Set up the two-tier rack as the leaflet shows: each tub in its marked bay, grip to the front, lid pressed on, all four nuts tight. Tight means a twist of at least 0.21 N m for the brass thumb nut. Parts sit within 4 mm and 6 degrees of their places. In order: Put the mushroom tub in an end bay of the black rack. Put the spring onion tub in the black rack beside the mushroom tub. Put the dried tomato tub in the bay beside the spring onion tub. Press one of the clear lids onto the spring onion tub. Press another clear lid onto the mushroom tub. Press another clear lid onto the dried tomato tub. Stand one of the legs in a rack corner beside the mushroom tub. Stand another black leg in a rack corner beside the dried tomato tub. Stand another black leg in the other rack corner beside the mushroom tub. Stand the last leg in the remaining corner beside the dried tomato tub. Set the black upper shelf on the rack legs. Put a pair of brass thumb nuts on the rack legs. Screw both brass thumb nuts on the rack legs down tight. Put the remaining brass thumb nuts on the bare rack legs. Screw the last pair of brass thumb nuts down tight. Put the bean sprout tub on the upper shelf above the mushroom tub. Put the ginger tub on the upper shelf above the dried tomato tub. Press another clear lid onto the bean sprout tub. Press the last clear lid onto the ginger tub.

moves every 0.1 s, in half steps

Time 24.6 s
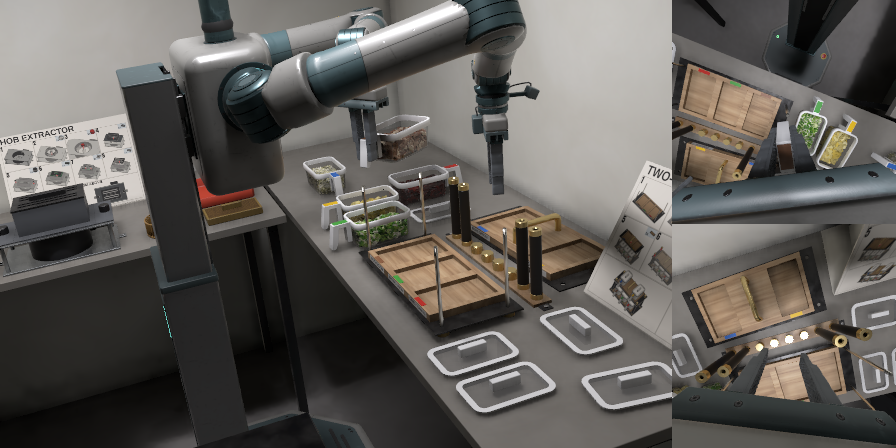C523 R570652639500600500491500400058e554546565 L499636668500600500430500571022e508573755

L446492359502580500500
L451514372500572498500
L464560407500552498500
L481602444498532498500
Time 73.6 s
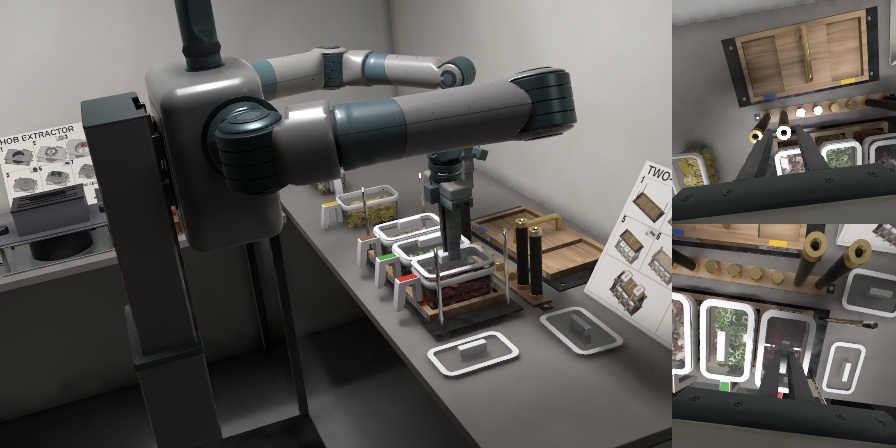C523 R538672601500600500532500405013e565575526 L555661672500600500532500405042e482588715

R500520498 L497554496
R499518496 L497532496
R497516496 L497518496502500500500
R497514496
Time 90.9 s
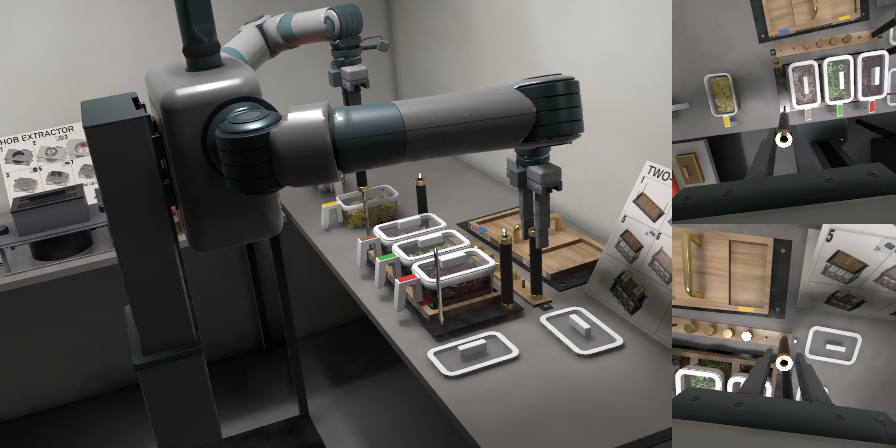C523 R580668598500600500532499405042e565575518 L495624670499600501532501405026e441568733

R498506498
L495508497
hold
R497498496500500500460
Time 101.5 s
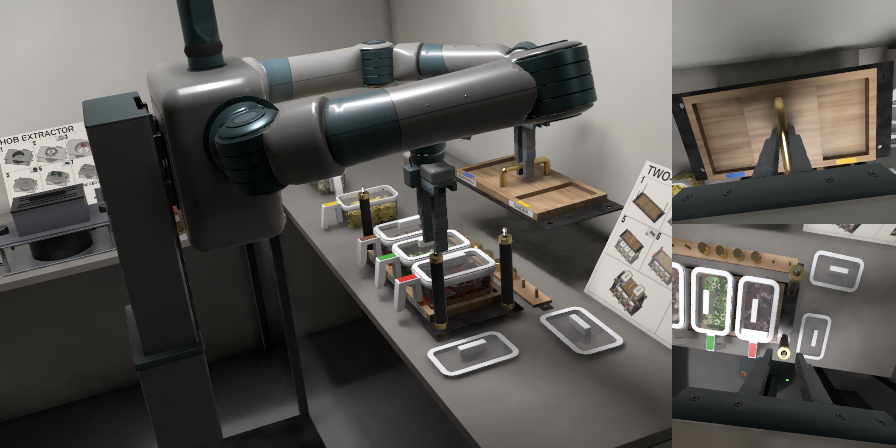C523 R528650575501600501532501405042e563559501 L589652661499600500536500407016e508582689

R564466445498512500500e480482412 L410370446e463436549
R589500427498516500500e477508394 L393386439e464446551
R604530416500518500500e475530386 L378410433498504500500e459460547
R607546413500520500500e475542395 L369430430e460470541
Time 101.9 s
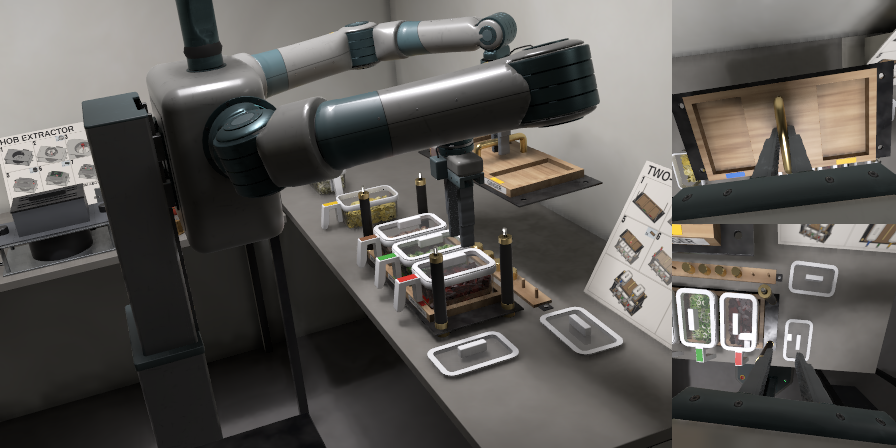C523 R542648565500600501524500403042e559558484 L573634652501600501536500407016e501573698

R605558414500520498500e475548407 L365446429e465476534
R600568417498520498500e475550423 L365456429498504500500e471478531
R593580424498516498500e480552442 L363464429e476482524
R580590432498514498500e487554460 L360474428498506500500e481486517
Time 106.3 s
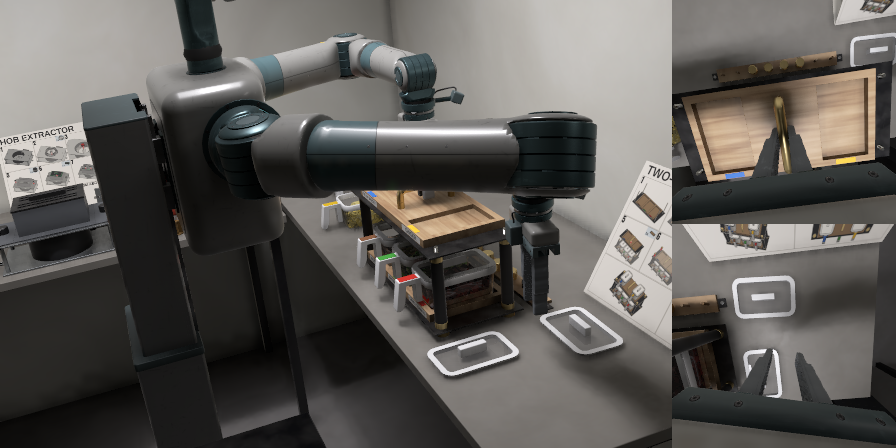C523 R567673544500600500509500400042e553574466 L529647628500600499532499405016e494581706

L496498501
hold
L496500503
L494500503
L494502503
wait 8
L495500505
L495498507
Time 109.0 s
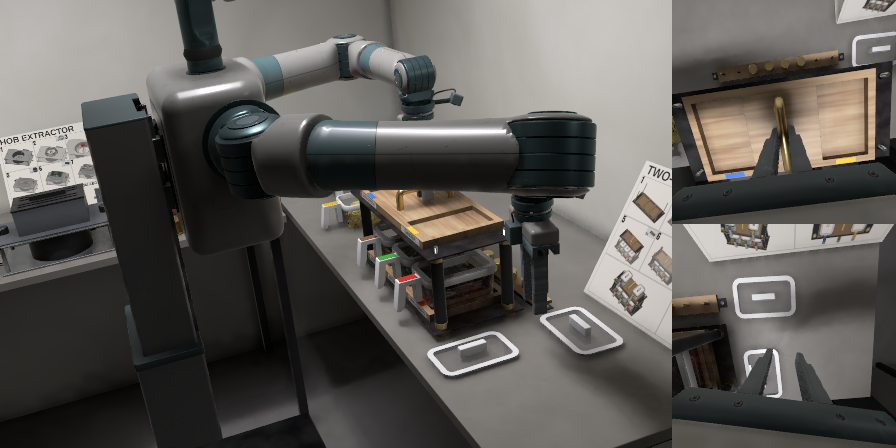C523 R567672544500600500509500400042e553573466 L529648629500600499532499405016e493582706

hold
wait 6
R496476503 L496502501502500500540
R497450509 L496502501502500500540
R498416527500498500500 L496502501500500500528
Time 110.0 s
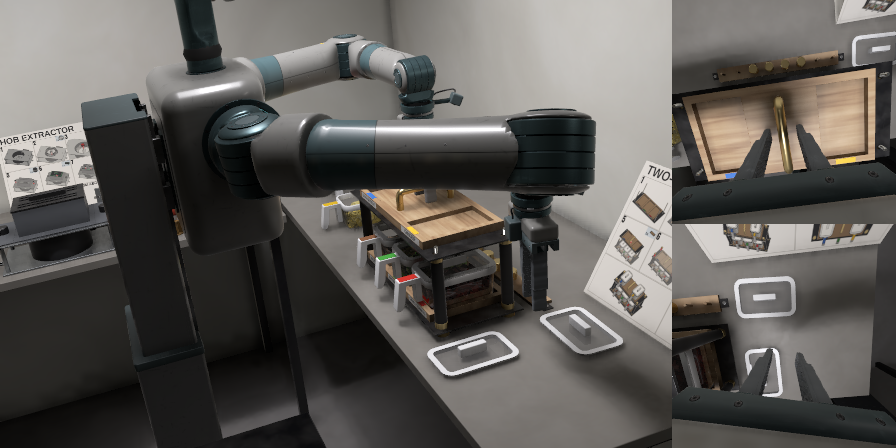C523 R567669544501600500509500400042e553572466 L529648629500600500532500405056e493582706

R498396549498496500500
R501392581498492500500e525442569
R506400609498490500500e532440598 L498496502
R507420631500488500500e536450624 L498478502
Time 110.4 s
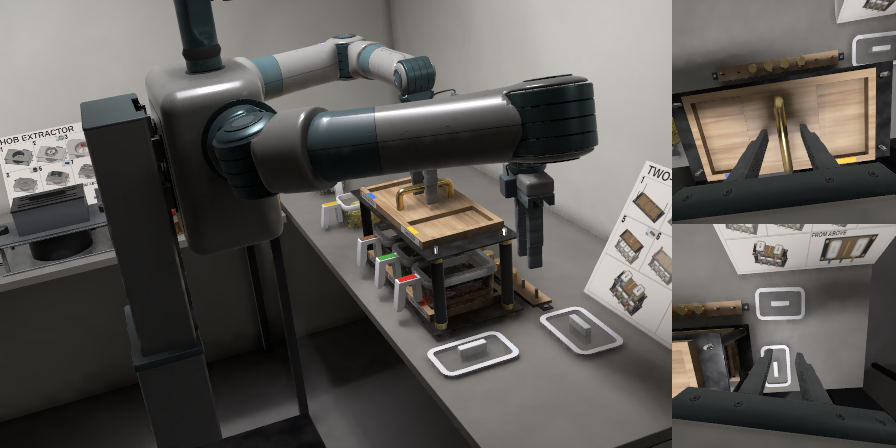C523 R568652556501600500512500401042e556563475 L529649629500600500532500405058e493582706

R506438645500488500500 L498452502
R506454651500488500500 L497420507
R505470655500488500500 L498406514500500500497
R507486655500486500500e519502655 L503412544500498500507e473444523
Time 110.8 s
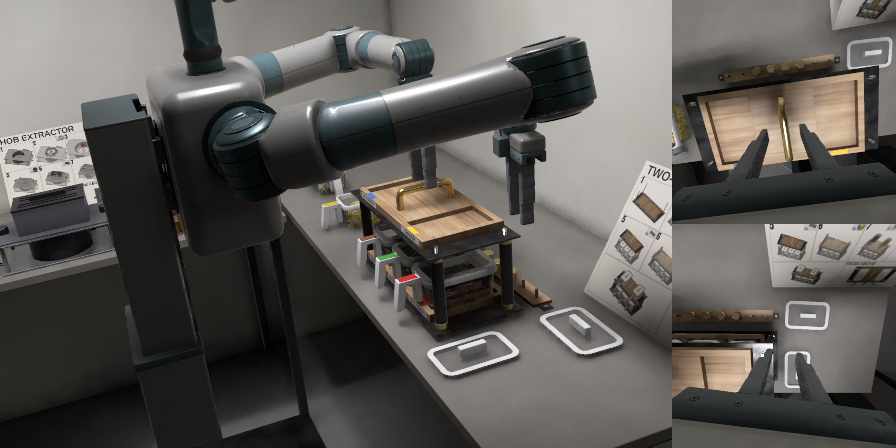C523 R570644581500600499519499402042e562558499 L529638630501600499532499405055e493576707

R507504655502486500500e511510656 L509434578500496500493
R506528651502486500500 L518464613500494500500
R506552645502488498500 L522488632500494502489
R504584625502490498500 L525508642502494502500
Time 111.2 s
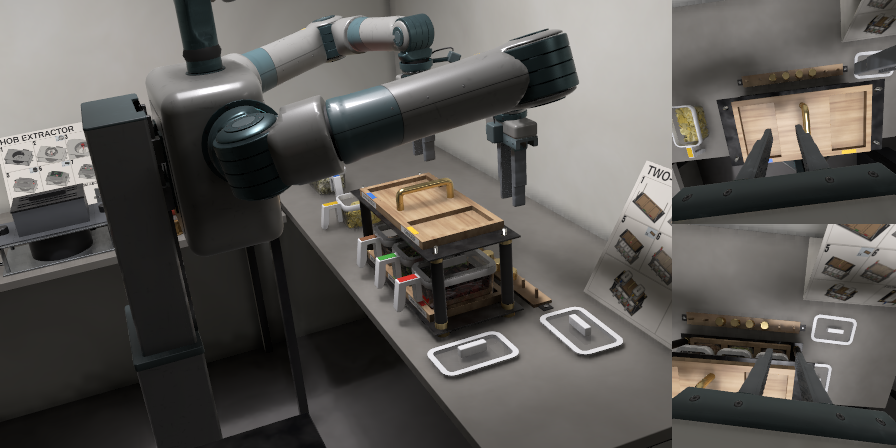C523 R571647607499600499527499404042e563561525 L532630646500600499535499406042e482571715

R504610601502492498500 L525522640502492500500
R503632566502494498500 L526536632502492500500
R503638540 L523548616
R503620518 L516554585502496500500
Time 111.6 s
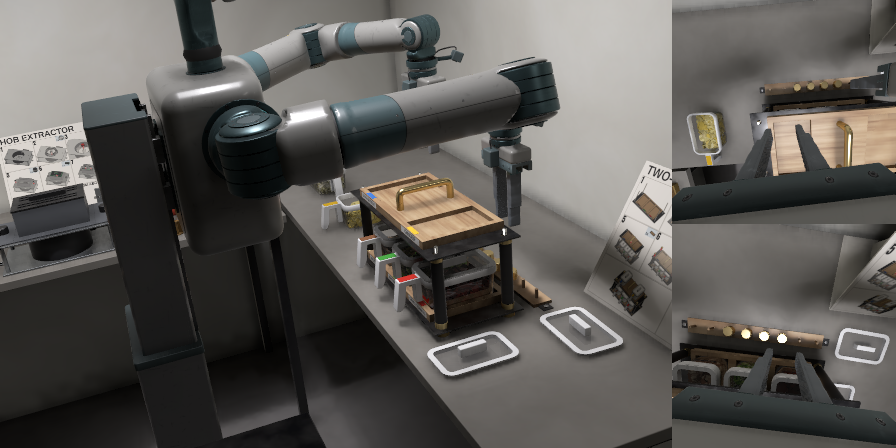C523 R572667622500600499531499405042e562575541 L537635670500600499538499408042e471576723

R503592506502498498500 L506556552502498500503e480524511
R502554500 L502538524
L499518506502498498495
hold
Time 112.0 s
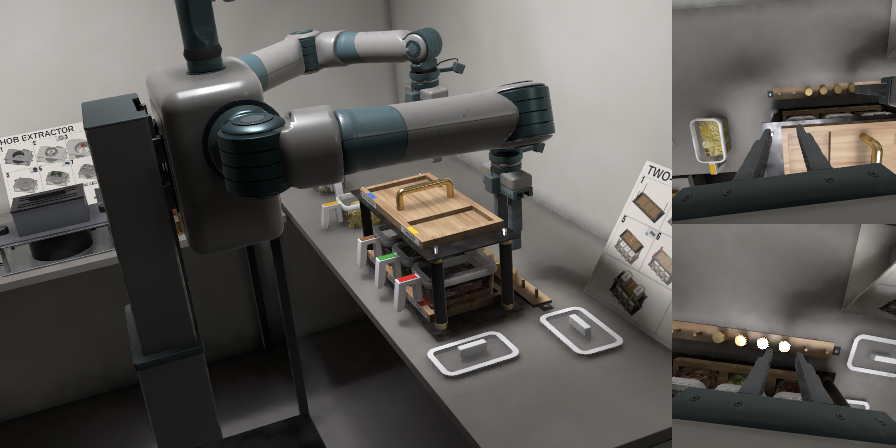C523 R572679623500600499532499405042e561583544 L538643677499600500539500408041e468579724

R499500496502500500500 L499498496502500500500
hold
hold
hold
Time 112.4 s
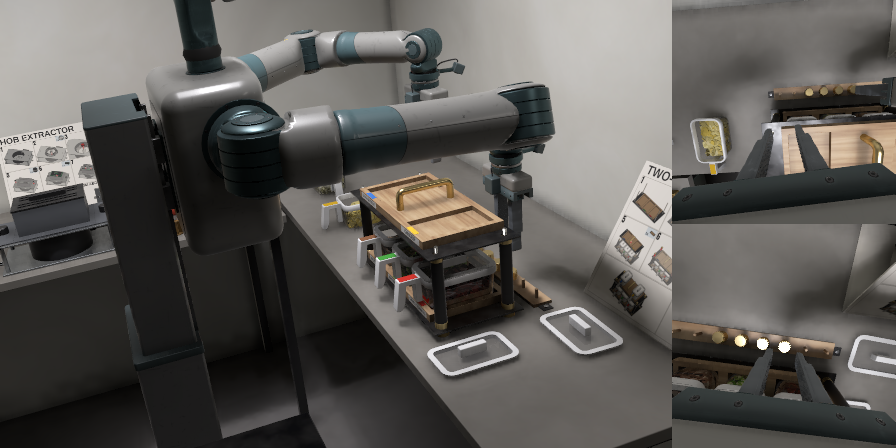C523 R572680623500600500532500405042e562583543 L538643677500600500539500408041e468579724

hold
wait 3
R501496496 L499498496
L501498494
hold
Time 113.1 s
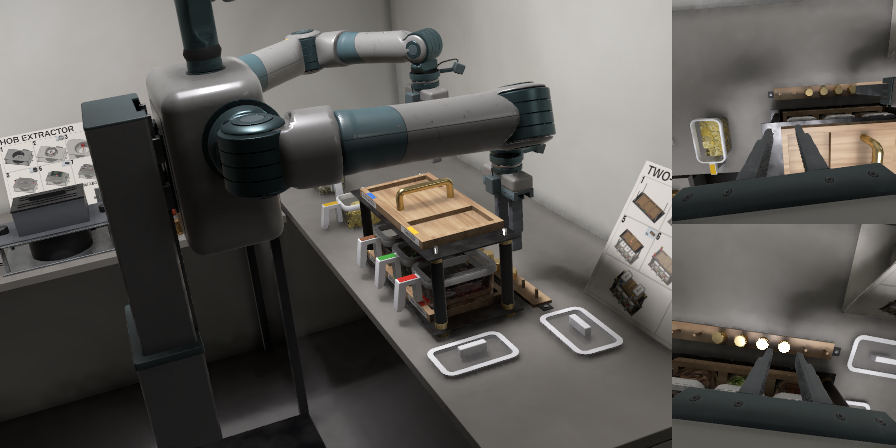C523 R573680623500600500532500405042e562583543 L538643676500600500539500408041e468579724

L499496496
R497498496
hold
hold
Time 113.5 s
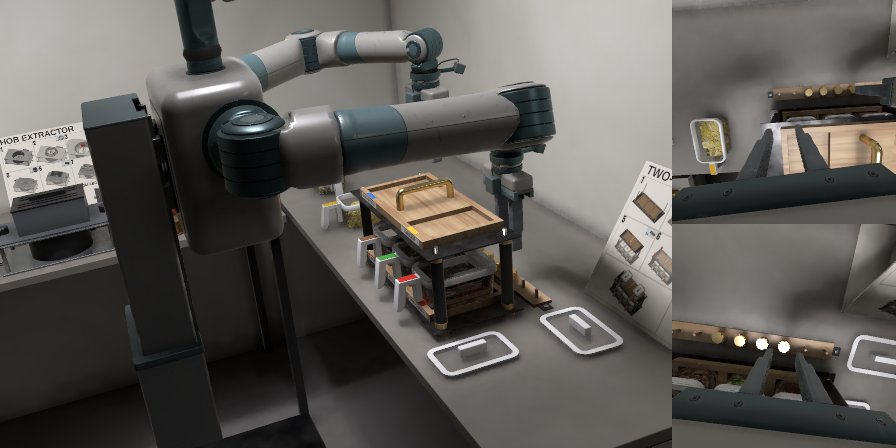C523 R572680623500600500532500405042e562583543 L538643676500600500539500408041e468578724

R500514498
R500534498
R500560498
R498574498
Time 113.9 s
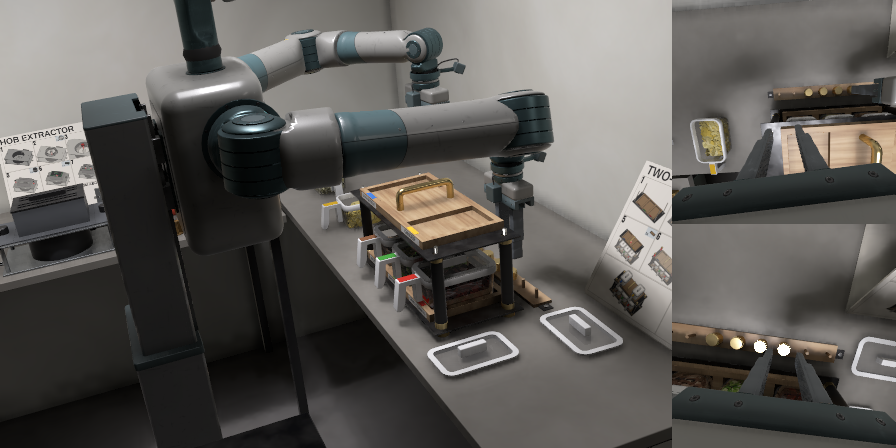C523 R573686623500600499532499405042e561587544 L538643676500600500539500408041e468578724

R498572498e489546520
R498560498
R500534498
R497516496
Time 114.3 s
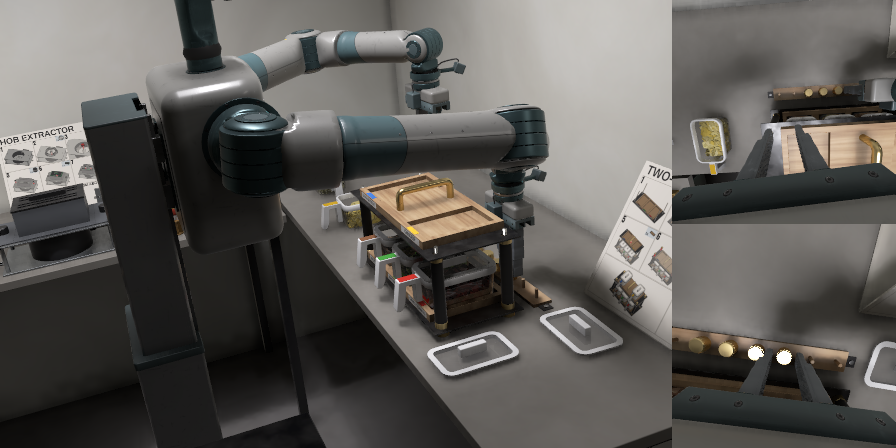C523 R573696623500600499532499405042e560593546 L538643676499600500539500408041e468578724

hold
hold
hold
R500498498502500500460
R500498498502500500460
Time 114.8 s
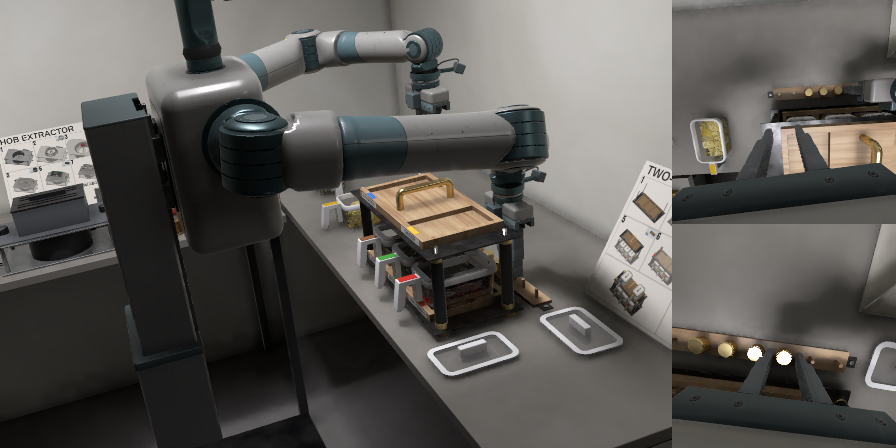C523 R573696623500600500532500405037e560593546 L538643676500600500539500408041e468578724

R499498496500500500463
hold
hold
R498498498
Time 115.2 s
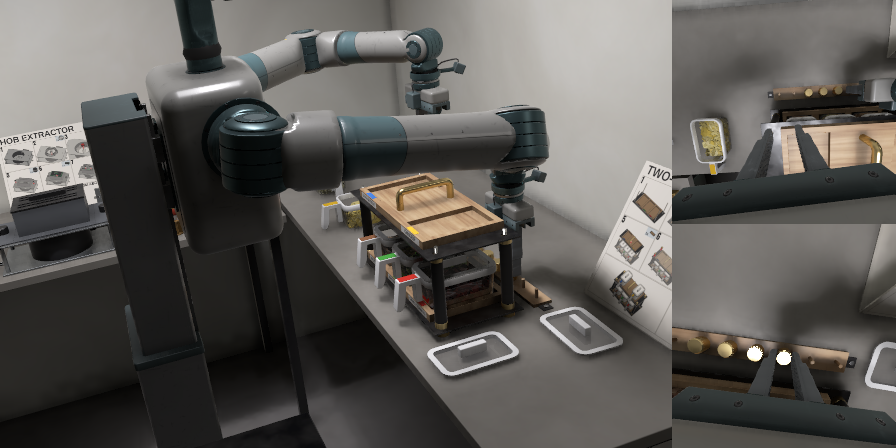C523 R573696623500600500532500405027e560593546 L538643676500600500539500408041e468578724

hold
hold
R498478498
R495454497 L499496496
R498420498 L505486491
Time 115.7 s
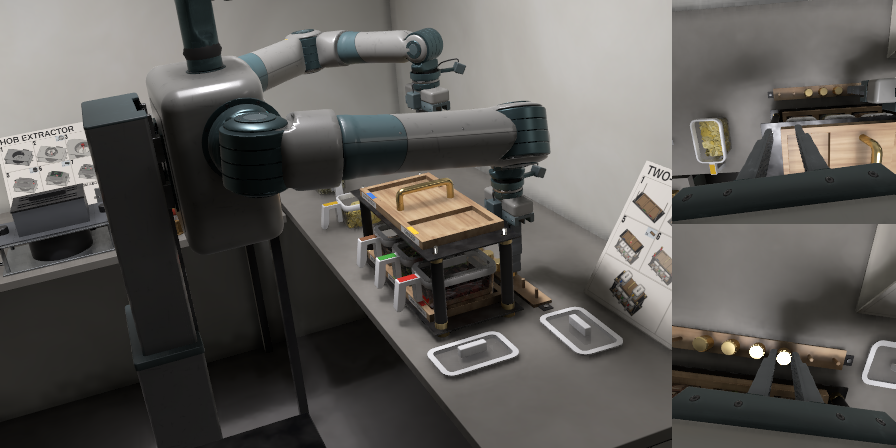C523 R572692623500600500532500405027e560592545 L538643676499600500539500408041e468578724

R495396497500498500500 L514476484500502498500
R495374495500494500500 L535490466500504498500
R492360489500492500500 L559516450500506500500
R492352479500486500500 L575552437500508500500
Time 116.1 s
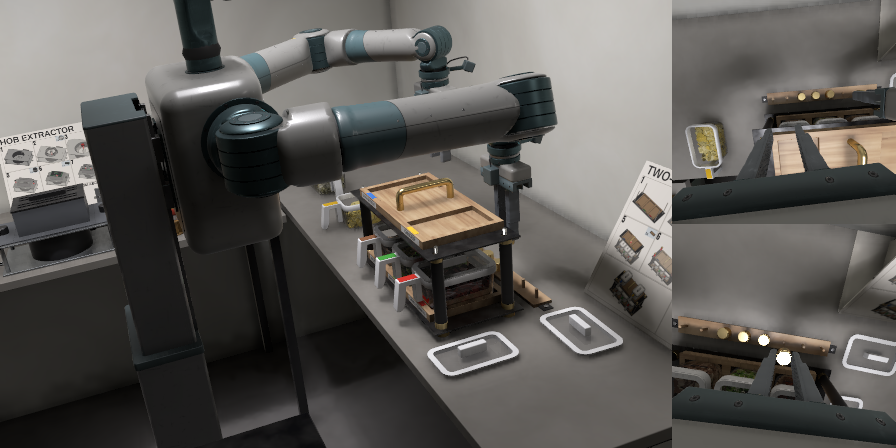C523 R572671622501600500535500406027e562579542 L545643671500600500537500407041e474578721

R493350467500478502500 L580576434500508500500
R490352451500464502500e505410442 L572598444500508498500
R485360436498450502500 L557614454500506498500
R477384411498428500500 L540628469
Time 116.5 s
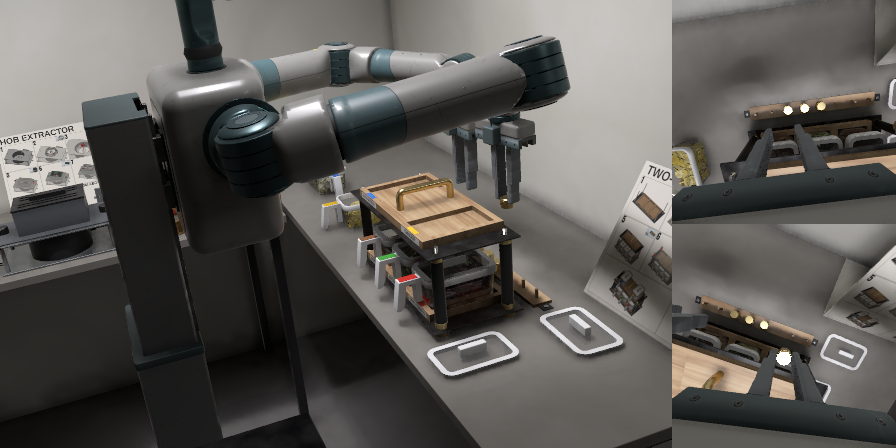C523 R571649616501600501551500414027e563564532 L556657662499600499534500406041e487586712

R472416389498410500500 L527632477e527568467
R470458377498400500500 L514614488502502498500
R473492383498406502500 L507586493
R480522414498430502500e502520427 L500548498
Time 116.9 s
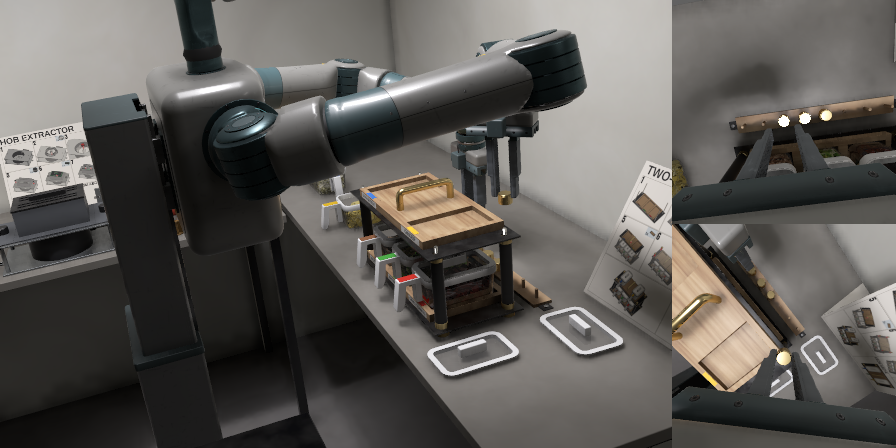C523 R566640595501600501590500457027e564559512 L560678660499600500532500405041e490596707

R486540450498460502500e503526457 L498524500500500498500
R491534479498482500500
R495520495500494500500 L498500502
hold
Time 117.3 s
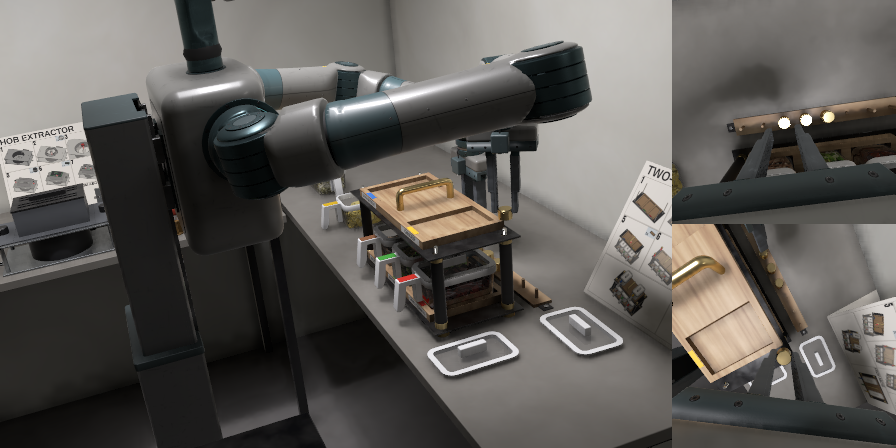C523 R565645591500600500595500469027e564562507 L560680660500600500532500405041e490598707

R498500498
hold
hold
hold
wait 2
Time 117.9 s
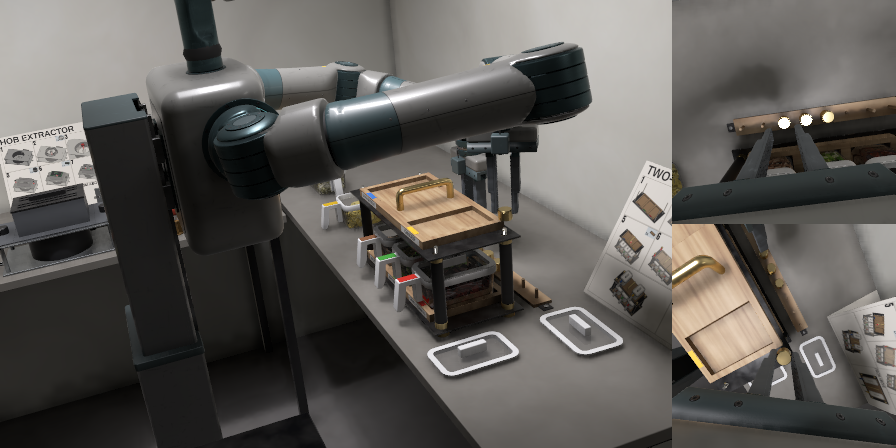C523 R565645591500600501595500469027e564562507 L560680660500600500532500405041e490598707

hold
R498498500 L498498500
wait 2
L498514498
L498530498
L496556499
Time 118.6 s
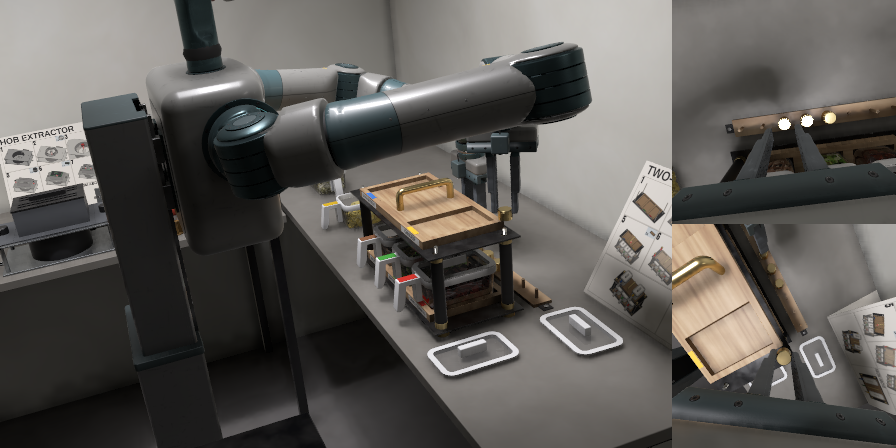C523 R565645591500600501595500469027e564562507 L560683660500600500532500405041e490599707

L496570499
L496568499
L498556498
L498532498
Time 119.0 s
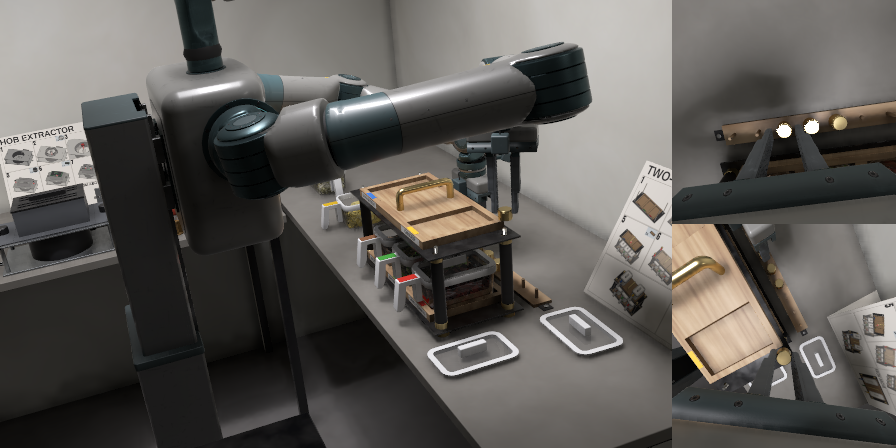C523 R565645591500600501595500469027e564562507 L559694660500600500532500405041e490605705

L498516498
hold
hold
L498498500500500500460
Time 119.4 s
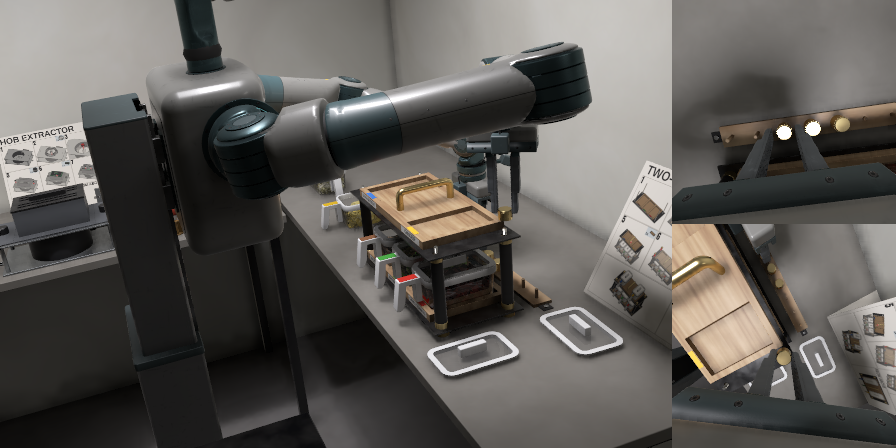C523 R565645591500600501595500469027e564562507 L559696660500600500532500405040e490607704

hold
hold
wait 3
L500476500
L500450500
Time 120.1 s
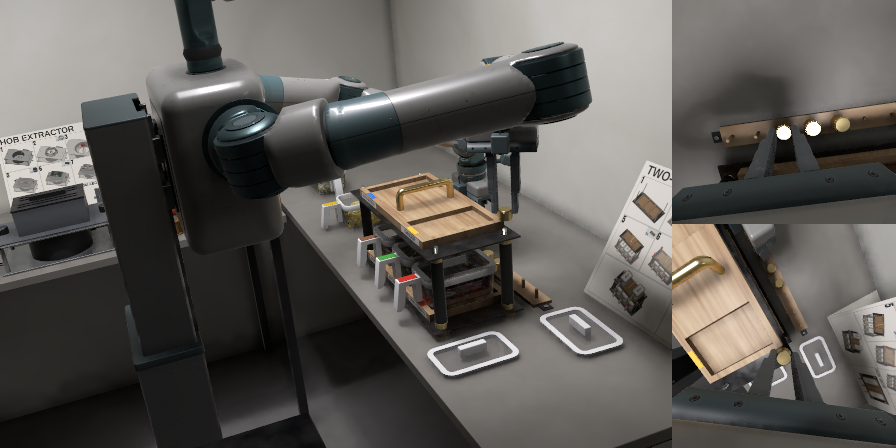C523 R565645591500600501595500469027e564562507 L559695660500600500532500405027e490607704

L498414500e506450511
L496386501500498500500
L492360503500492500500
L489344508500484500500
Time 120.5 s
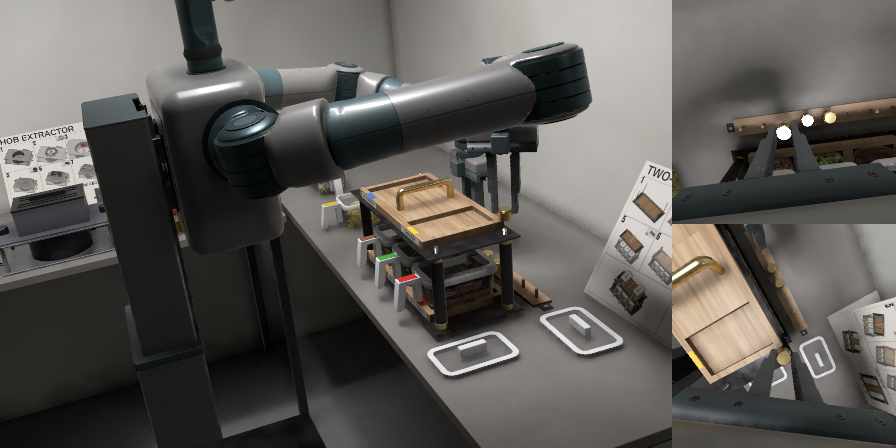C523 R565645591500600501595500469027e564562507 L559682660500600500533500406027e489597708

L480338515500470500500
L471340521500456502500e482418525
L454350530500434502500
L441362538500410502500
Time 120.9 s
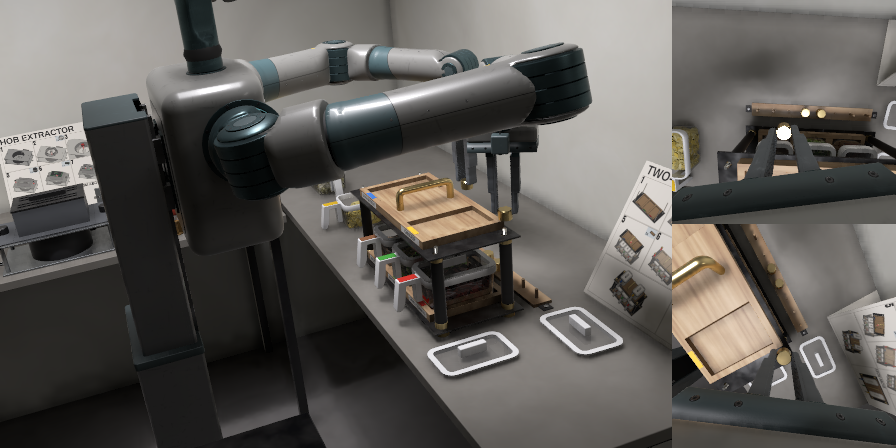C523 R565645591500600501595500469027e564562507 L556655663501600500550500413027e485583713

L425392551498388500500
L417420560498374500500
L412452567498366500500e415480550
L412472569500364502500e412482547
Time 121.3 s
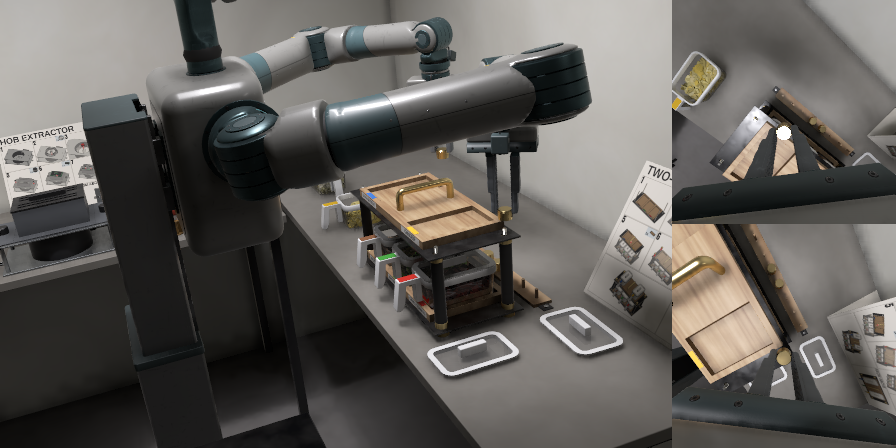C523 R564645591500600501595500469027e564562507 L543636673501600500596499470027e472577722

R498498498 L416500567500372502500
L425524559500386502500
L448544541500420500500
L469554523500452500500
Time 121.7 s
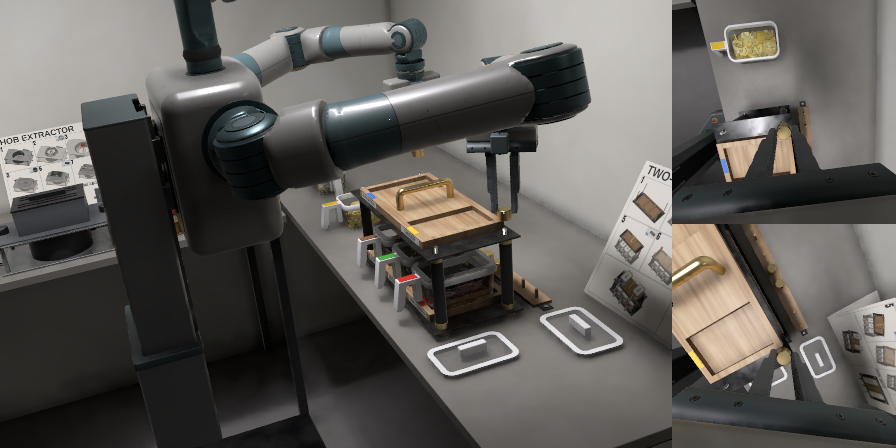C523 R564645591500600501595500469027e564562507 L530639684501600501593499538027e458577729

L487542508
hold
L498504498
hold
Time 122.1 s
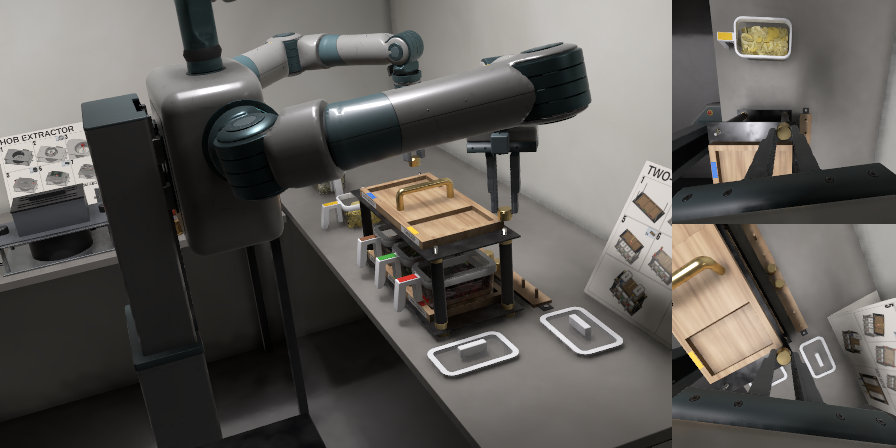C523 R565645591500600500595500469027e564562507 L529645685500600501589499546027e456580729

hold
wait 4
L499498496
hold
L499498496
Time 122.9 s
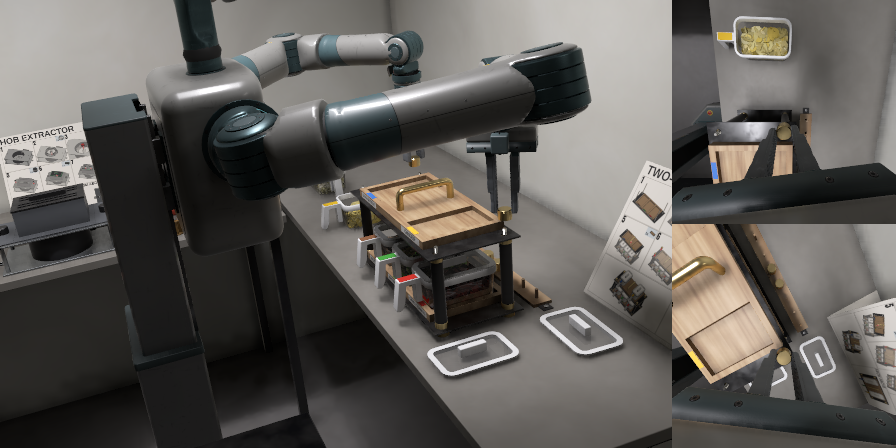C523 R564645591500600500595500469027e564562507 L529645685500600501589499545027e456580729

L499496496
hold
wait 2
R493500485500478500500 L508500485500476500500
R492502473500458500500 L516504473498456500500
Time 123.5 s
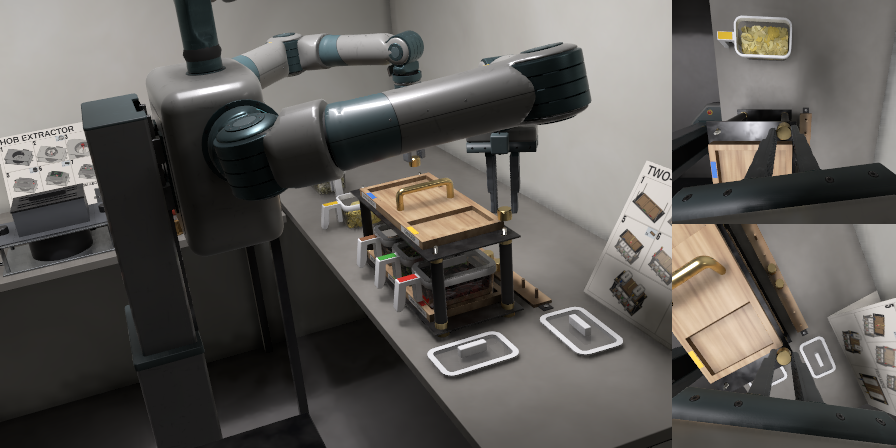C523 R564645591500600500596500471027e564562507 L529645685501600501588499548027e456580729

R492506473500460500500 L516508473498458502500
R497508482 L509508482500476500500
R497508492 L503508493
R497508496 L498508498
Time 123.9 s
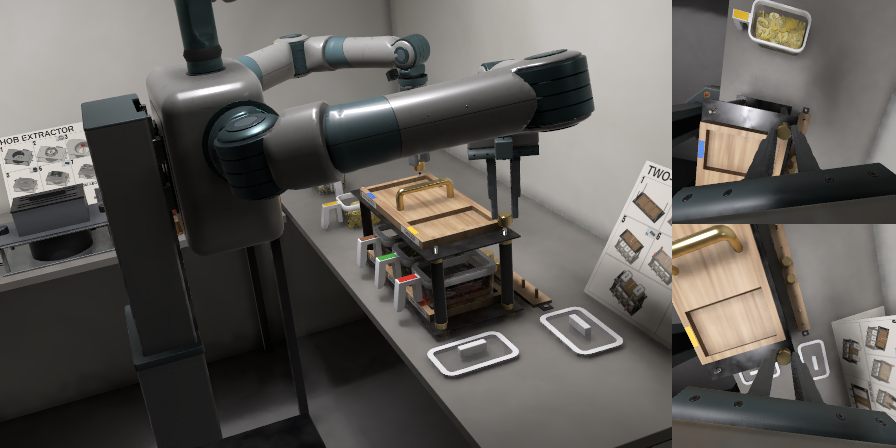C523 R564647588500600500599500488027e564564504 L531647682500600500577500563027e460581728

R495508497 L498508500
R497510496 L498508498
R497514496 L500512498
R500516498 L499514496
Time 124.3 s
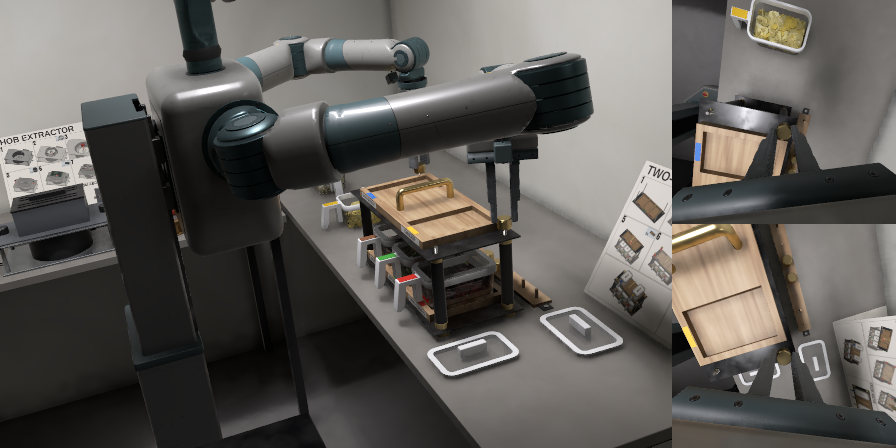C523 R563649587500600500599500488027e564565504 L531649682500600500577500563027e460582728

R500516498 L500514498
R500512498 L498512498
R498506498
L498502498
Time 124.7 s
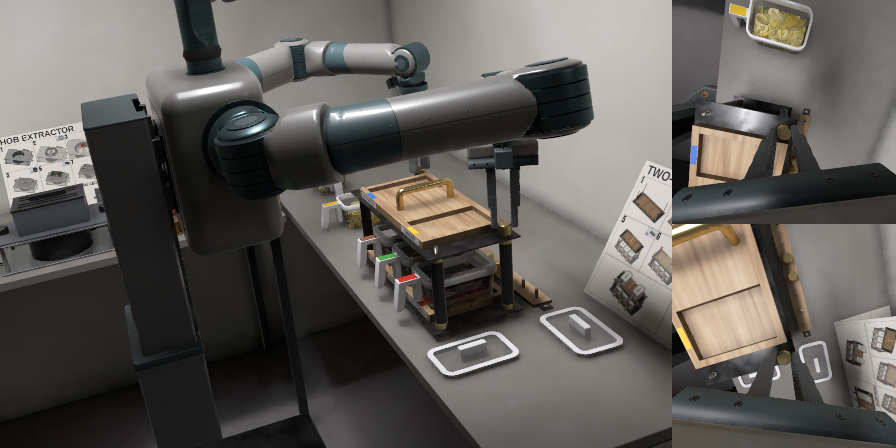C523 R563651588500600500599500488027e564567504 L531651682500600500577500563027e460583728

hold
hold
hold
R500500498500546498500e501492504 L500500498500546500500e508494499
R500500498500594498500 L500500498500594500500
